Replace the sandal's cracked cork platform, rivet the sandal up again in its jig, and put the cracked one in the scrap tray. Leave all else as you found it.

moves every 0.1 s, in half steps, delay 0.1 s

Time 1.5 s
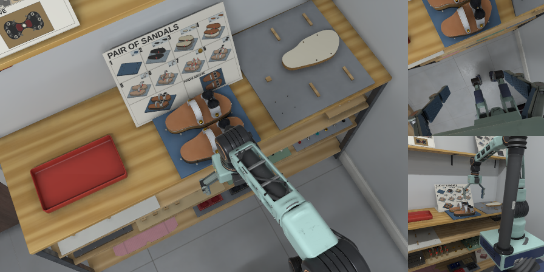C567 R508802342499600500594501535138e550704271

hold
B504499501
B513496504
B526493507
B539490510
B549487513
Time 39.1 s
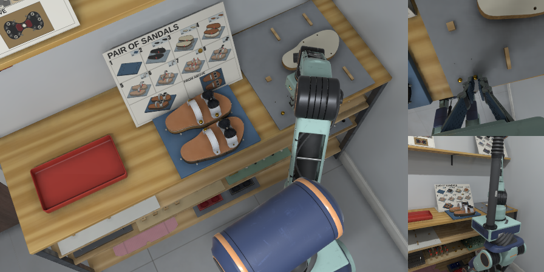C567 R564847425499600500589501545012e553717362

hold
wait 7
R503504499
R507508497
hold
R503502499
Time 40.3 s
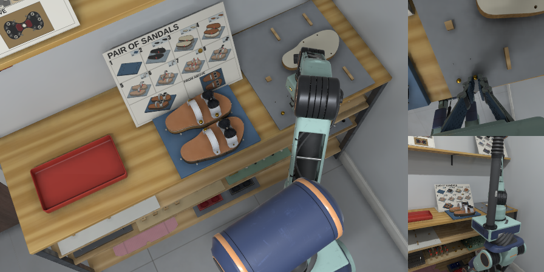C567 R565848425499600500589501545012e553717363

hold
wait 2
R499502502
hold
R499502502
R500502500
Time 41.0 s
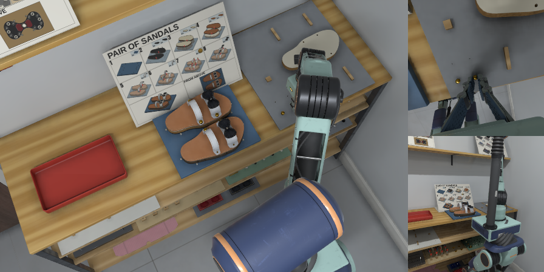C567 R565848425499600500589501545012e553717363

R500504500
R500504500
R500504500
hold
R500504500
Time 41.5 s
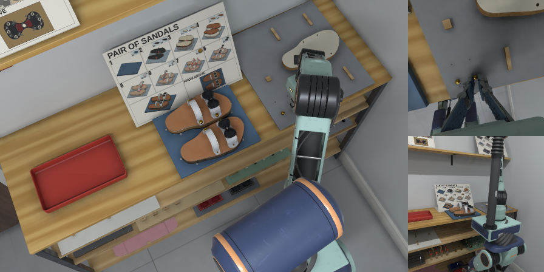C567 R565849425499600500589501545012e553718364

hold
hold
hold
R500500500500502500514
hold
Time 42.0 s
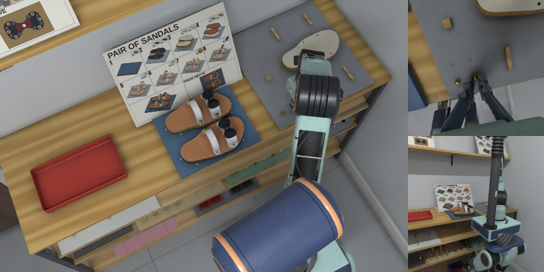C567 R565850425499600500589501545012e553718364

hold
hold
hold
hold
R500486500
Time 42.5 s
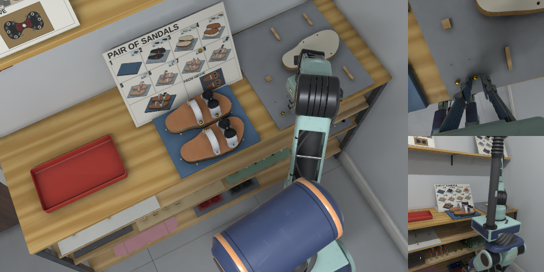C567 R565850425499600500589501545026e553718364

R497470498
R488456497
R477452494
R462454496
R450458495
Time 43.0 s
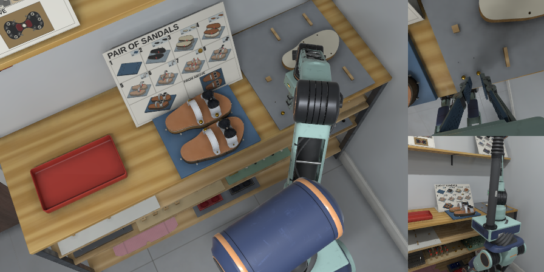C567 R562840424499600500589501545026e551714359

R447460493
R448462491
R444472491
R442484489
R440488488
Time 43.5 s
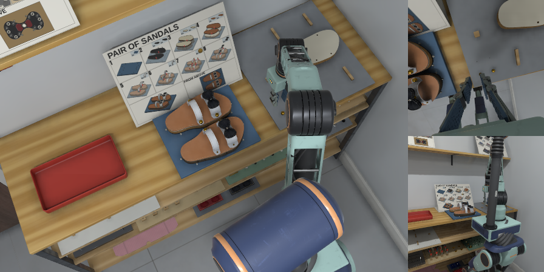C567 R547830422499600500589501545026e547710351

R436488488
R433486488
R432486490
R436486490
R437488489
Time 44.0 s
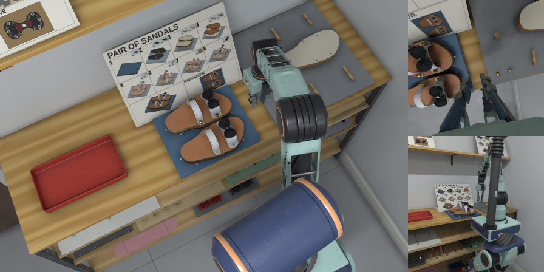C567 R529827419499600500589501545026e542709347

R439490487
R440494486
R438498484
R436500480
R435502478
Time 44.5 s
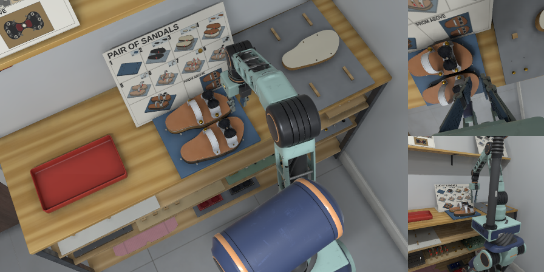C567 R512825415499600500589501545026e538709345

R440508478
R452526482
R469542486
R483544493
R494536498
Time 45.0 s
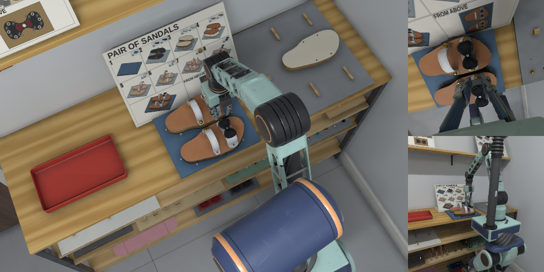C567 R499831411499600500589501545026e533710347

R500518500
R502506501
hold
hold
hold
R501502498498500499494
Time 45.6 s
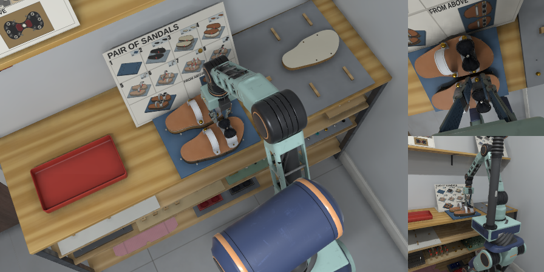C567 R499835411499600500589501545026e531711349

R501506498
R503508499
R503508499
R503510499
R502510501
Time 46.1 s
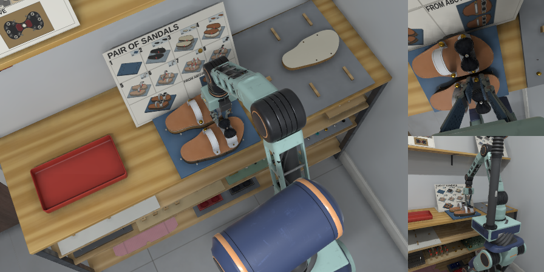C567 R499837410499600499589501545020e531712350

R501510503
R499510502
R498510499
R498508499
R500506500
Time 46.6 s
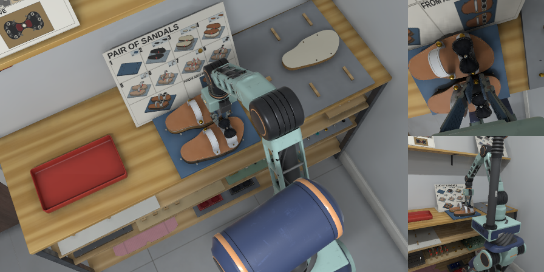C567 R499839411499600499589501545020e530713352

hold
hold
hold
R500500500502500501486
R498500499
hold
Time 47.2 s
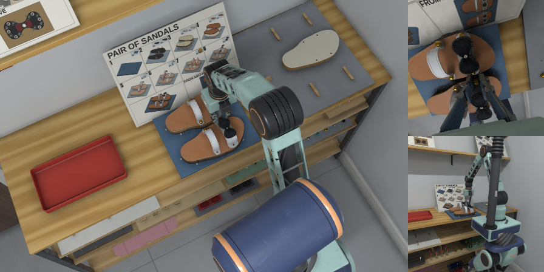C567 R499840411499600500589501545018e530713352

hold
R500500500
hold
hold
R500502500499500497500
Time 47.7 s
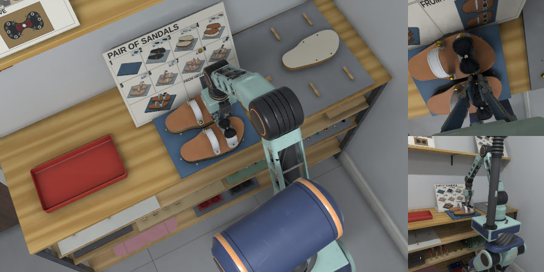C567 R499840410499600500589501545012e530713352

R500504500501500496500
R500504500503500495500
R498506499505500493500
R498504499504500491500
R500504500503500492500
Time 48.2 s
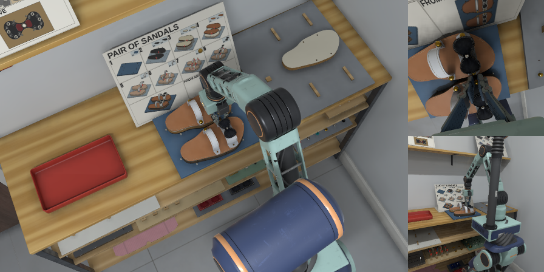C567 R499840410504600502589496545012e528713351

R500504500503500492500
R498504499504500491500
R498504499504500491500
R498504499506500492500
R498506499506500492500
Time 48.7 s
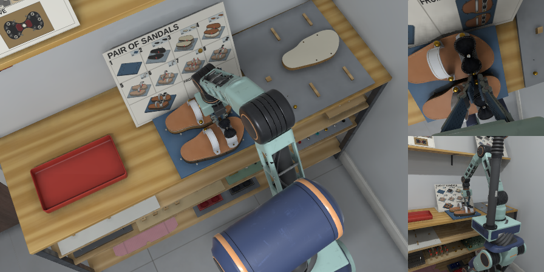C567 R498840410510599505589489544012e525713350

R498506499504500491500
R498504499503500492500
hold
hold
R500506500
R498504499503500495500
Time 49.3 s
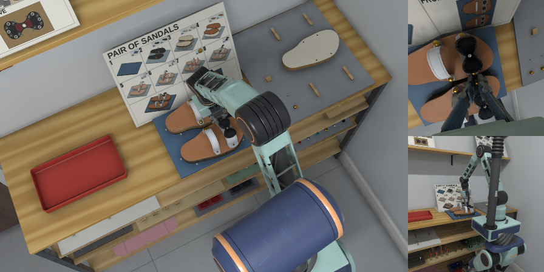C567 R498840410515599507588484544012e523714349

R498504499503500492500
R498506499504500491500
R498506499503500492500
hold
hold
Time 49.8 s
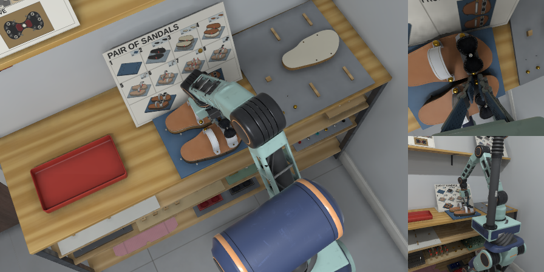C567 R498840410520597510587477543012e520714349

R502506501497498508500
R502504501494498513500
R504502501493500517500
R504500501493500517500
R504496501492500516500
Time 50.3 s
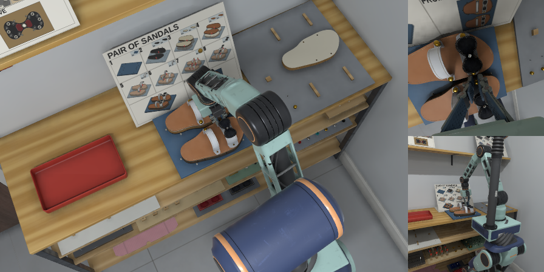C567 R498840410512599506589486544012e524713350

R503494502492500516500
R502490501494500513500
R500488500497500508500
R498490499498500503500
R500492500
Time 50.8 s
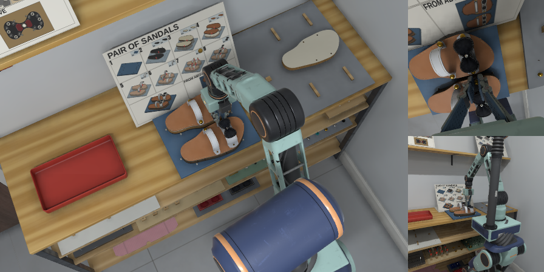C567 R499838410500600500589500545012e530712350

R499494502
hold
hold
hold
R501484503
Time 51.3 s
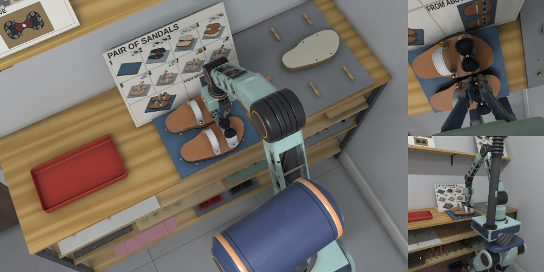C567 R499837410499600500589501545012e531712350

R501468506
R506450509
R514448512
R531464521
R550486529
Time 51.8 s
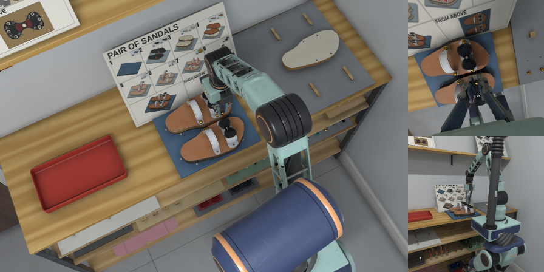C567 R501826413499600500589501545012e533710346

R560494533
R559496531
R560506529
R557518527
R557520527
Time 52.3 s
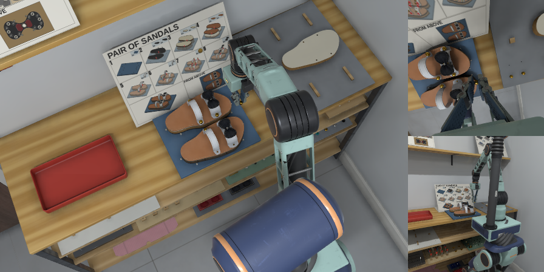C567 R517826421499600500589501545012e537710349

R557516527
R560516526
R560520526
R559520528
R559520528
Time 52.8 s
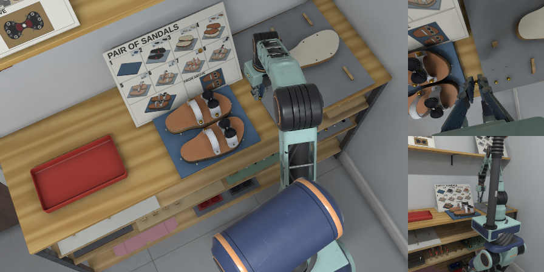C567 R533831428499600499589501545012e541713355

R561518527
R564520527
R560526529
R556534528
R552536526
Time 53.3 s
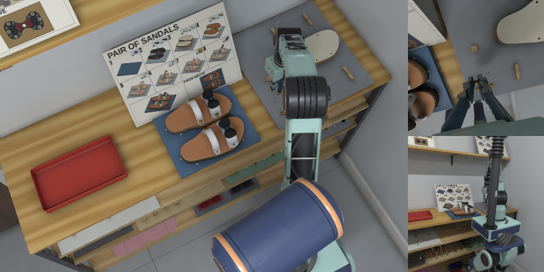C567 R550837436499600499589501545012e546717363

R547534520
R533532513
R517528504
R504516501
hold
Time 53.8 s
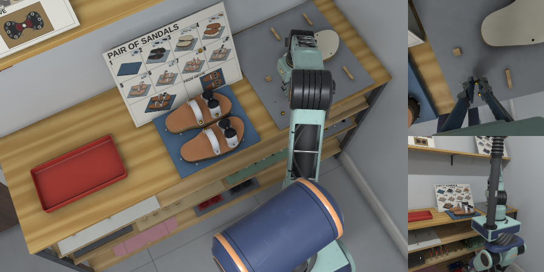C567 R559846439499600500589501545012e551722371

hold
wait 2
R496506499
R491512499
hold
hold
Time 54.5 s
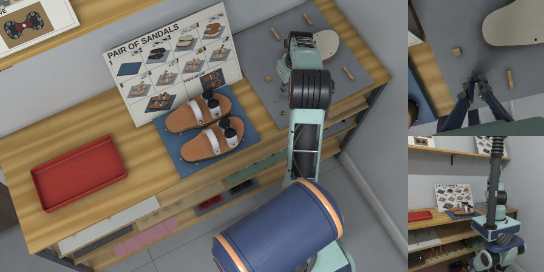C567 R558847439499600500589501545012e550723371

R500500500
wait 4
R499502502
R499504502
R497506501
R497506501
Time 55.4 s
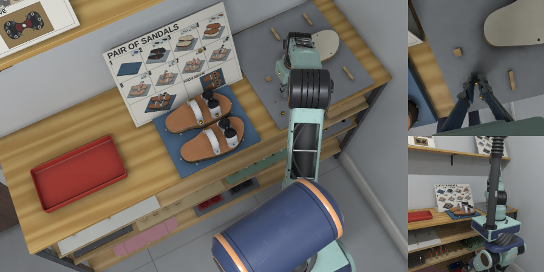C567 R557848440499600500589501545012e550723372

R497504501
R500500500
hold
R500500500
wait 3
R502500501
hold
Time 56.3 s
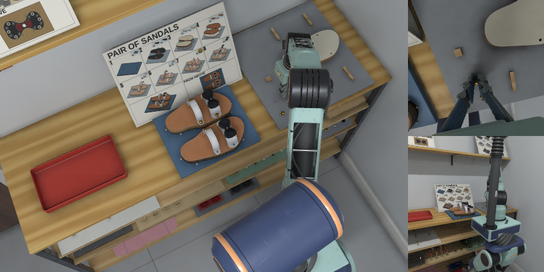C567 R557849440499600500589501545012e550724372

R503500499
hold
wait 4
R501500498
hold
R501502498
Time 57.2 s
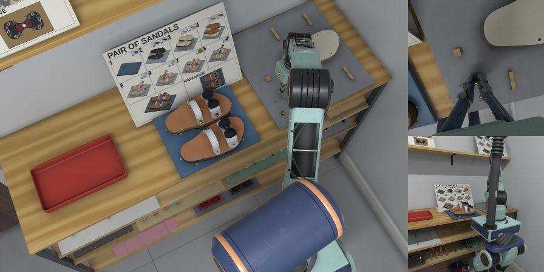C567 R558849439499600500589501545012e550724372

hold
R500504500
R500504500
hold
hold
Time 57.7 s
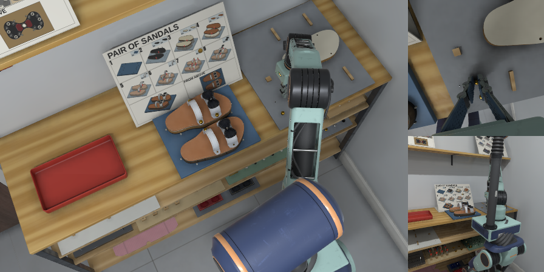C567 R558849439499600500589501545012e550724372

hold
R500500500500498500514
hold
R500500500500500500500
hold
hold
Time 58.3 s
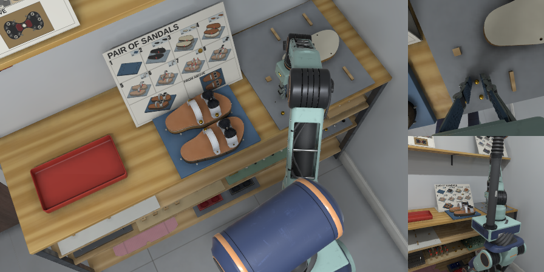C567 R558850439499600500589501545026e550724372

hold
R500486500
R498472499
R487458494
R473450489
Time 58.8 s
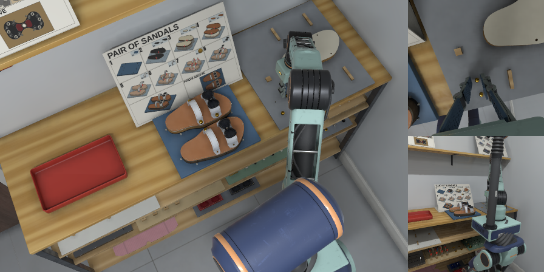C567 R557846439499600500589501545026e550723371

R465450484
R461456479
R458460476
R455466474
R450474473
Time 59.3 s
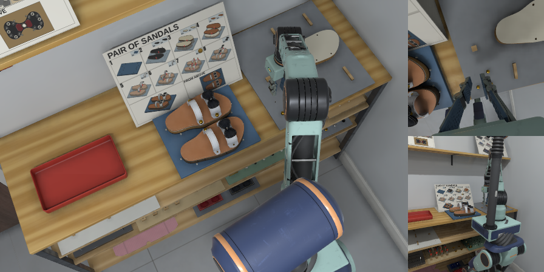C567 R547833434499600500589500545026e546716361

R444480472
R443484473
R444486476
R442484475
R443484473
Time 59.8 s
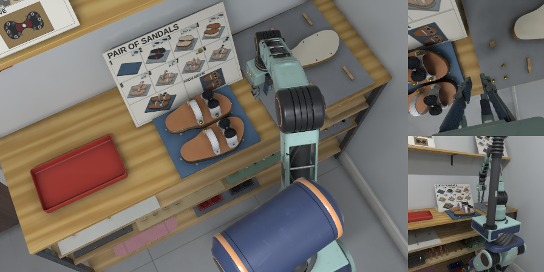C567 R532828427499600500589501545026e542712354

R444484472
R445486474
R446490473
R445496470
R444498469
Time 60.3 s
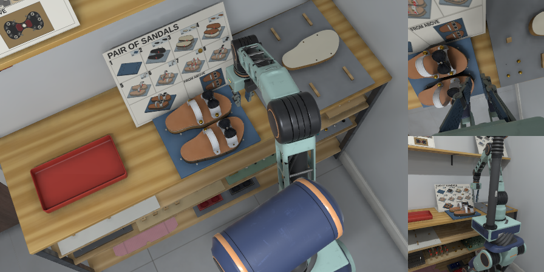C567 R516824419500600500589500545026e538709348

R441500469
R443502471
R444504472
R443504471
R443504471
